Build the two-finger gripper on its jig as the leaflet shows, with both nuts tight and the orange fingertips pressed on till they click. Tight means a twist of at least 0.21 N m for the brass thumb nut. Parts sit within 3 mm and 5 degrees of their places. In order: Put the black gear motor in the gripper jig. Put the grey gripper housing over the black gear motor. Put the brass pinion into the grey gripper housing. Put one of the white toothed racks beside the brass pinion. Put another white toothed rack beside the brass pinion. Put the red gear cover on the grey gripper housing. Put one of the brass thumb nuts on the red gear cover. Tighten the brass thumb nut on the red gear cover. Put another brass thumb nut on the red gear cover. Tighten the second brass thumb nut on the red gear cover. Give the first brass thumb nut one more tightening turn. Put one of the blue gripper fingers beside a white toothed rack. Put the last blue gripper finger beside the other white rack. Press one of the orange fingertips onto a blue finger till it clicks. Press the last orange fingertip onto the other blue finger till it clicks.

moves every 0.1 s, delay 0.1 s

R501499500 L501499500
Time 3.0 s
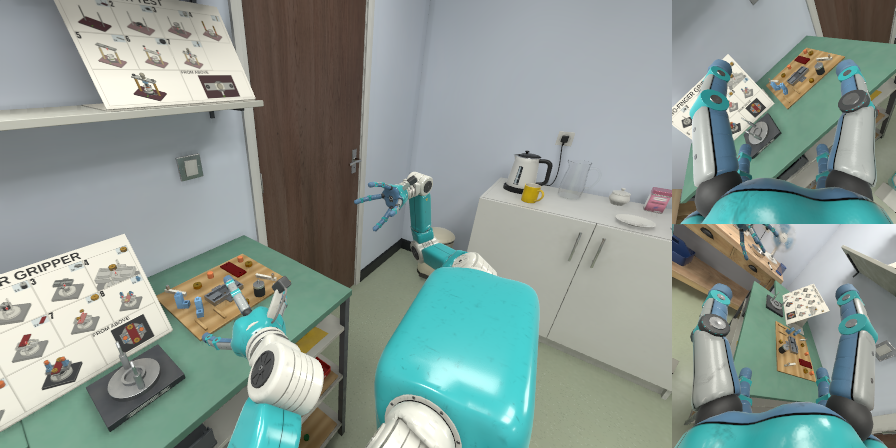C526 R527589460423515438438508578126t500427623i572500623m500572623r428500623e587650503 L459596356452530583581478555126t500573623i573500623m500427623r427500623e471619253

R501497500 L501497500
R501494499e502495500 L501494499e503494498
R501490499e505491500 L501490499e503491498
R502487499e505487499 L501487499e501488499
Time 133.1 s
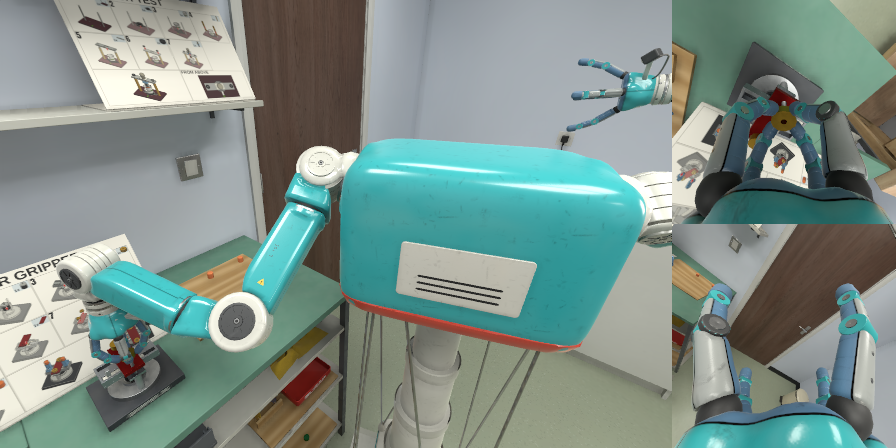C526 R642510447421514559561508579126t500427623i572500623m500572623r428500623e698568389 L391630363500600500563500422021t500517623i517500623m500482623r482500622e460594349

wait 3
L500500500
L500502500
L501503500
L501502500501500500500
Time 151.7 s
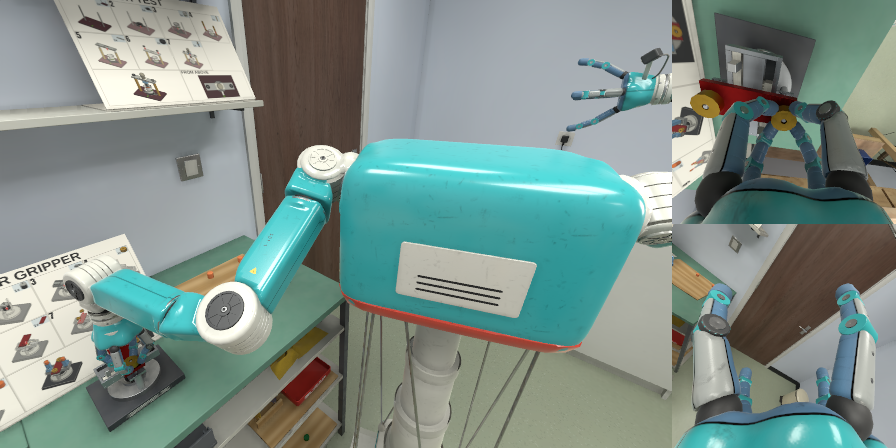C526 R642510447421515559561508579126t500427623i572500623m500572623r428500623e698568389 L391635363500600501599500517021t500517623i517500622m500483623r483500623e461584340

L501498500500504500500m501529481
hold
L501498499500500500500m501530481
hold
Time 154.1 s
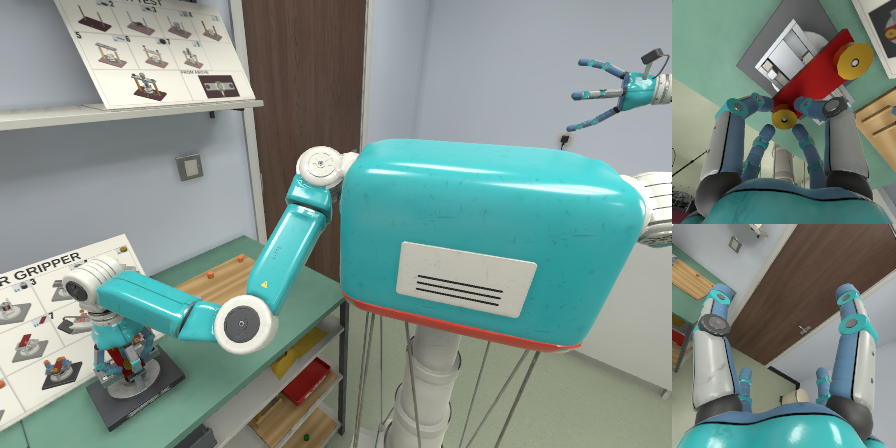C526 R642510447421514559561508579126t500427623i572500623m500572623r428500623e698568389 L392635362500600501411499546035t500524623i524500623m500476623r476500623e461596350

L499499500500445500500e500499500
L500499500500444500500e500498498
L500499500500445500500e500500500
L500499500500445499500e500501501
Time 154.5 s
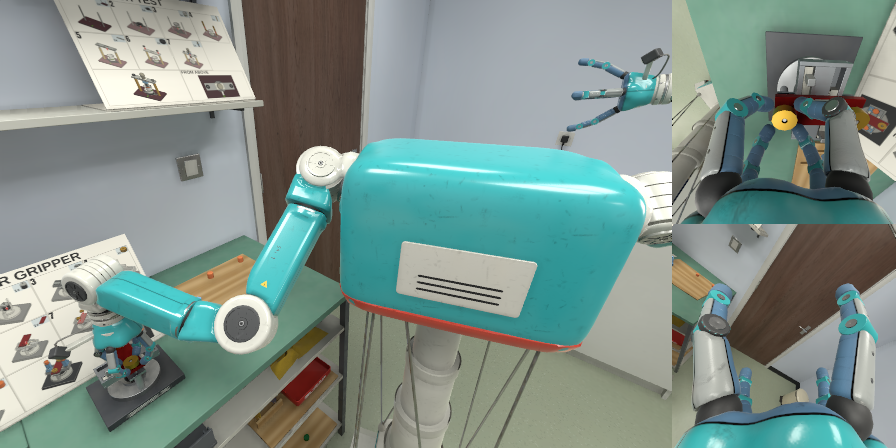C526 R642510447421514559561508579126t500427623i572500623m500572623r428500623e698568389 L391635362499600501407500464035t500524623i524500623m500476623r476500623e462596350

L500499500500444499500e499500500
L500499500500445500500e500501500
L500499500500445500500e500501501
L500499500500445499500e500500500
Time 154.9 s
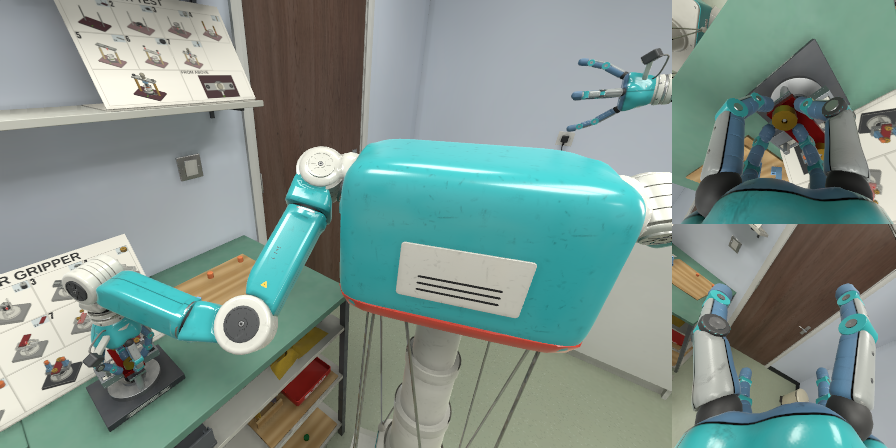C526 R642510447421514559561508579126t500427623i572500623m500572623r428500623e699568389 L391635362499600501465501406035t500524623i524500623m500476623r476500623e462596350

L500499500500445499500e499500500
L500499500500445500500e500502502
L500499500500445500500e500501501
L500499500500449500500
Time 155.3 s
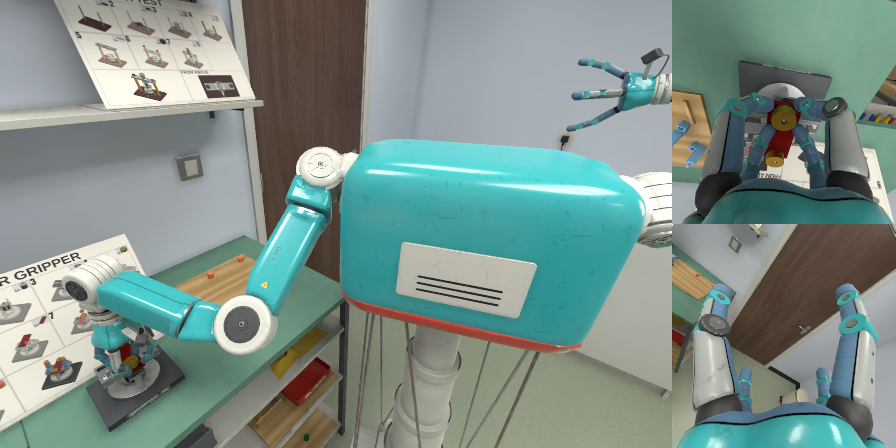C526 R642510447421514559561508579126t500427623i572500623m500572623r428500623e699568389 L391635362500600501547501412035t500524623i524500623m500476623r476500623e461596350

L500499500500469500500
L500499501500490500500
hold
hold
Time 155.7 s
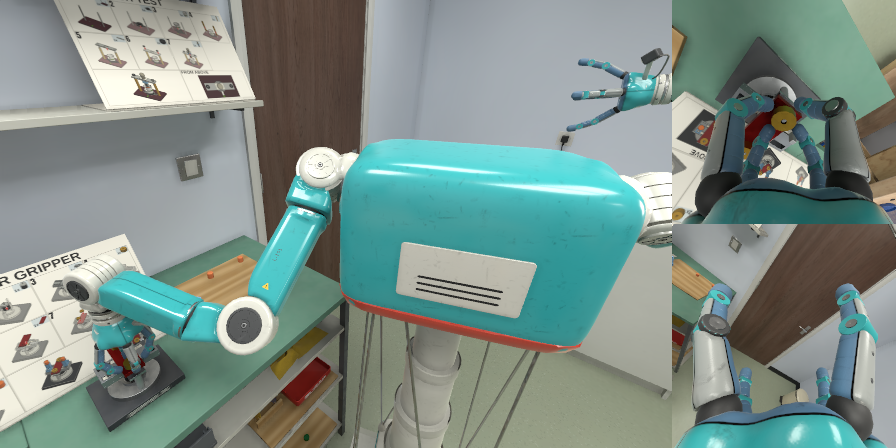C526 R642510447421514559561508579126t500427623i572500623m500572623r428500623e699568389 L392635363500600501577501436035t500524623i524500623m500476623r476500623e461598352

Lt500495500i495500500m500505500r506500500
hold
Lt500495500i495500500r506500500
L500499499500505500500t500495500i495500500m500505500r501500499
L500499500500524500500t500495500i495500500m500505500
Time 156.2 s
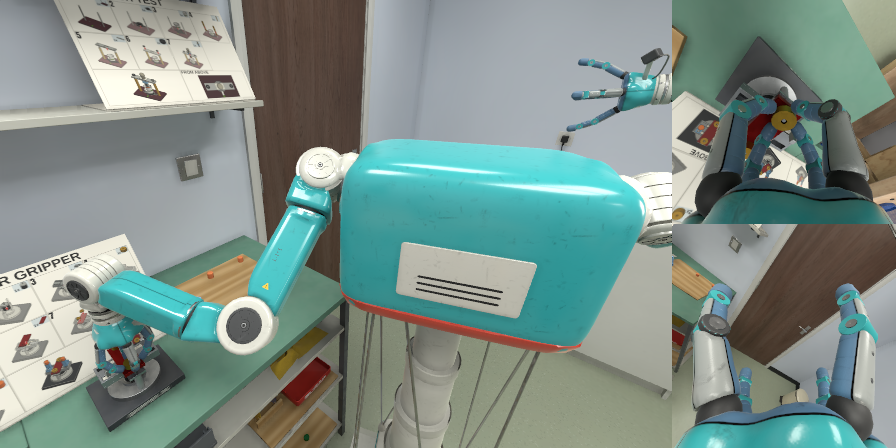C526 R642510447421514559561508579126t500427623i572500623m500572623r428500623e699568389 L391635363499600501576501435026t500519623i519500623m500480623r480500624e461598351

L500499500500544500500t500497498i495500498m500505498r507500497
L500499500500552500500t500490494i485500492m500515492r518500492
L500500500500554500500t500485492i480500488m500521488r524500488
L500499500500554500500m500519489r522500489e500486489
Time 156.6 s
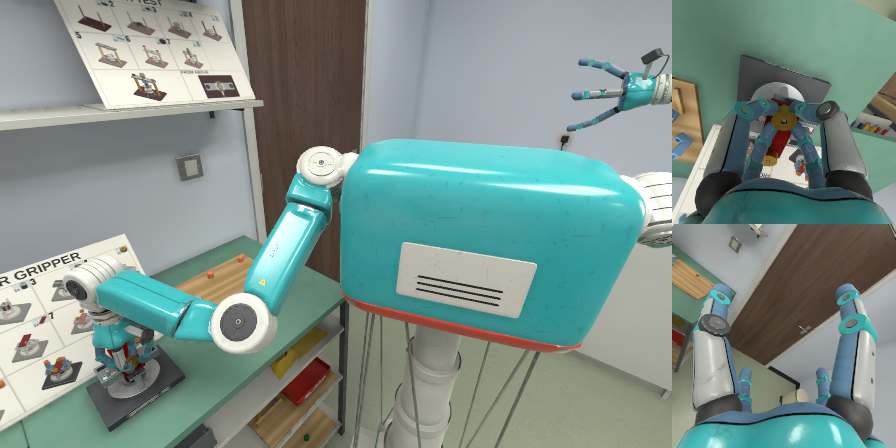C526 R642510447421514559561508579126t500427623i572500623m500572623r428500623e699568389 L391635363500600501520501402022t500517623i517500623m500482623r482500623e461591345

L500498500500554500500t500486493
L500498500500555500500
L500498500500555500500e499488493
L500498500500555500500e500497499
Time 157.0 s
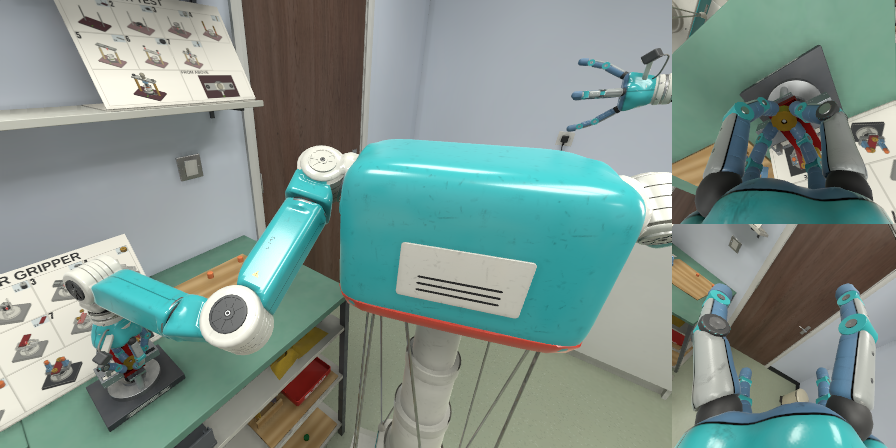C526 R642510447421514559561508579126t500427623i572500623m500572623r428500623e698568389 L391635362500600501441500419021t500517623i517500623m500482622r482500623e461585341

L500498500500555500500e501502501
L501498500500554500500e501500499
L501498500500555500500e501499499
L501498500500555500500t500485492i480500489m499520489r522500488e500498499
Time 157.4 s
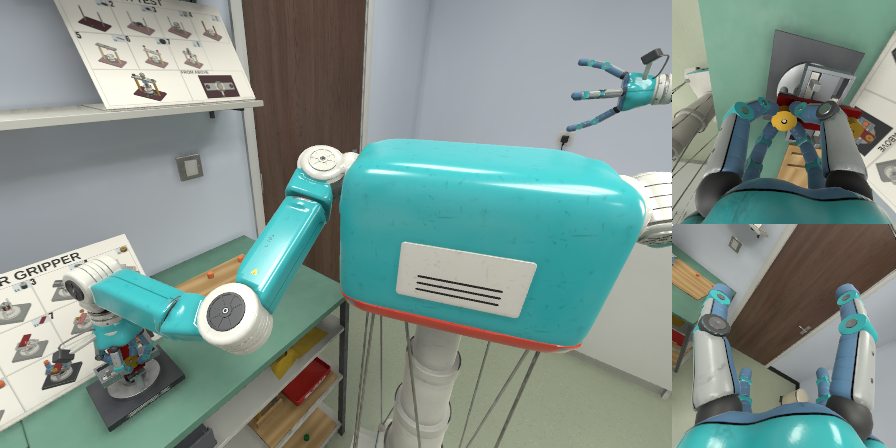C526 R642510447421514559561508579126t500427623i572500623m500572623r428500623e698568389 L391635362500600501401500489021t500517623i517500623m500482622r482500623e461585341

L501498500500554500500t500483491i477500487m499522487r525500486e501502501
L501498500500555500500t500482489i475500484m499525485r527500484e500501500
L501498500500555500500t500481489i474500483m499526484r528500483e501500500
L501498500500555500500m499526484e500498499
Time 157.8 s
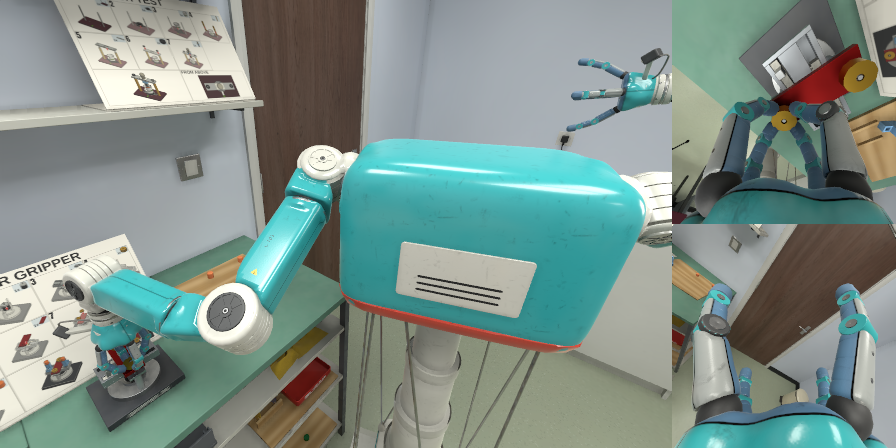C526 R642510447421514559561508579126t500427623i572500623m500572623r428500623e698568389 L391635363500600501425499566021t500517623i517500623m500482622r482500623e461585341

L501498499500555500500m499526484e500499499
L501498499500555500500e501501500
L501498499500555500500e501500500
L501498499500555500500e501502501
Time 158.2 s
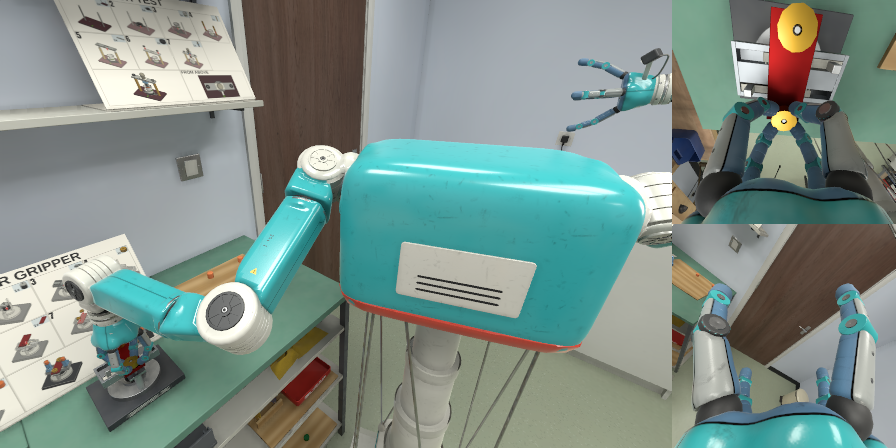C526 R642510447421515559561508579126t500427623i572500623m500572623r428500623e698568389 L391636363500600501498499600021t500517623i517500623m500482622r482500623e461585341

L501498499500555501500e501498498
L501498499500554501500e501499499
L501498499499555500500e500500500
L501498499499555500500e500500500
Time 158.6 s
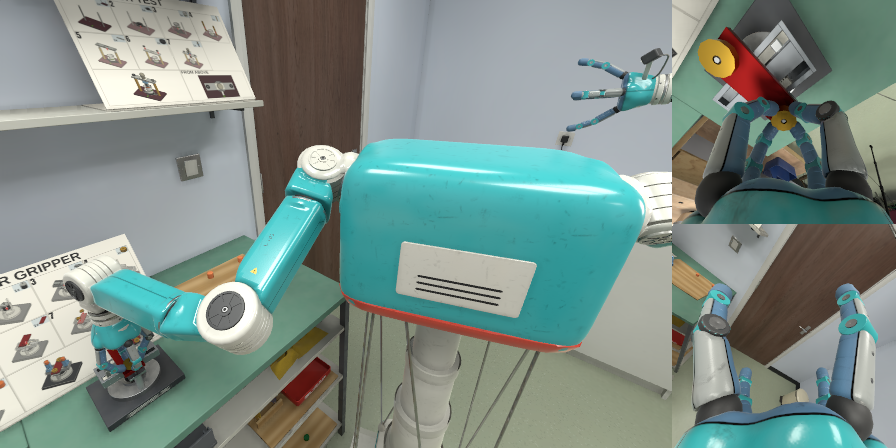C526 R642510447421515559561508579126t500427623i572500623m500572623r428500623e698568389 L391636363499600501573499568021t500517622i517500623m500482622r483500623e461585341

L501498499500551500500t500483490i476501485m499523486r525501486e500496497
L500498499500535500500t500481489i473501483m499526484r527501484
L500498499500517500500i473501483m499526484
L500498499500506500500i474501483m499526484r528501483
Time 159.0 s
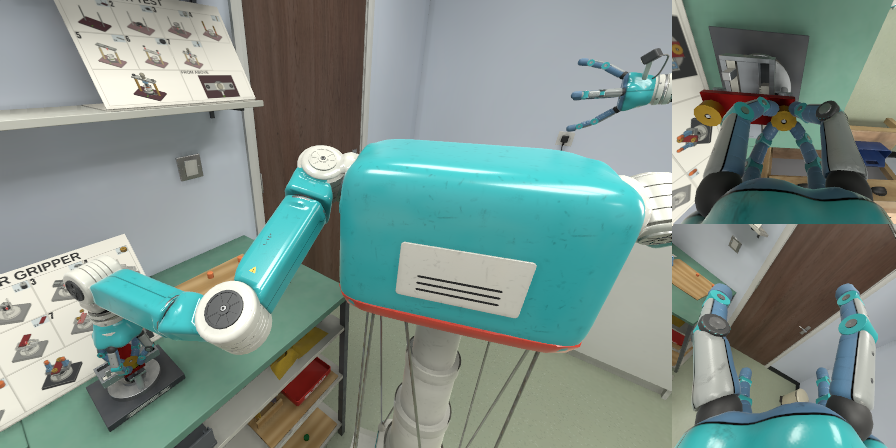C526 R642510447421514559561508579126t500427623i572500623m500572623r428500623e699568389 L391636363500600501599500512021t500517622i517500623m500482622r482500623e460583340

Li474501483m499526484r528501483
L500498499500500500500
hold
Lt500484491i477501486m499523487r524501487
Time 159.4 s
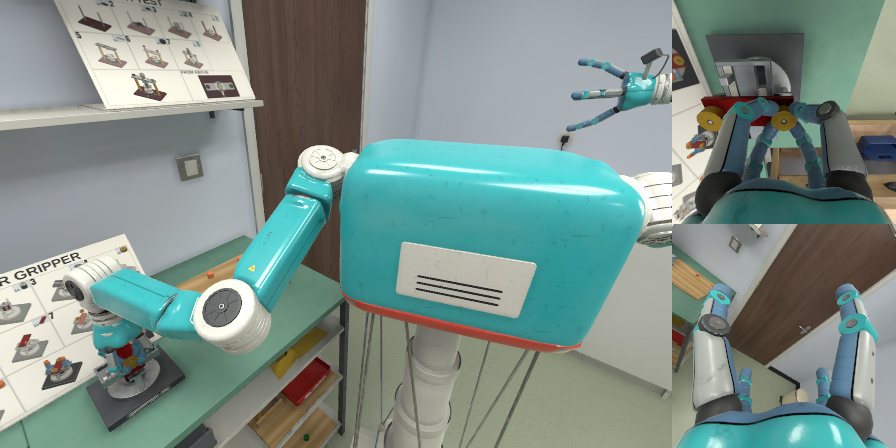C526 R642510447421515559561508579126t500427623i572500623m500572623r428500623e699568389 L391636363500600501600500509021t500517622i517500623m500482622r483500623e460582340

Lt500493497i490500496m500510496r511500496
Lt500501500i501500500m500499500r499500500
L500498499500499500500t500502500i502500500m500498500r498500500
L500498499500497500500t500503500i502500500m500497500r497500500
L500499500500480500500t500503499i503500499m500497499r496500499e502507504
L500499500500459500500t500503500r497500500
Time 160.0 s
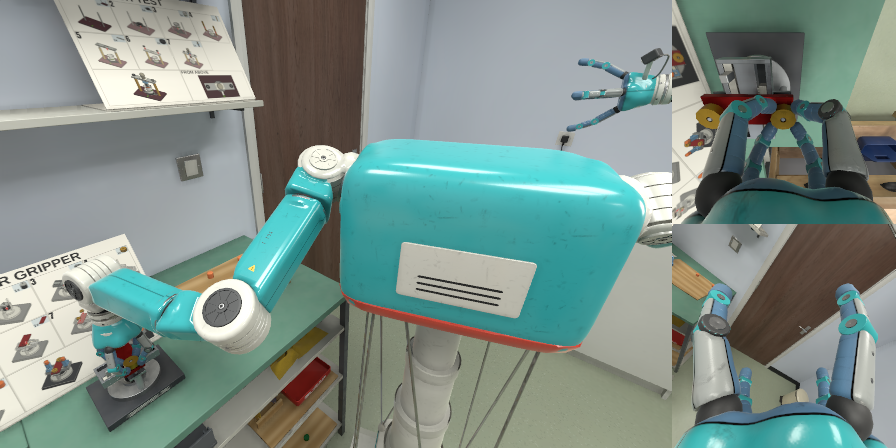C526 R642510447421514559561508579126t500427623i572500623m500572623r428500623e699568389 L391635362500600501598500522028t500521623i521500623m500479623r479500623e461583340

L500499500500448500500r498500500e502515509
L500499500500446500500i502500500m500499500r498500500
L500500501500445500500t500501500m500499501e501517512
L500499501500445500500t500501500m500499501
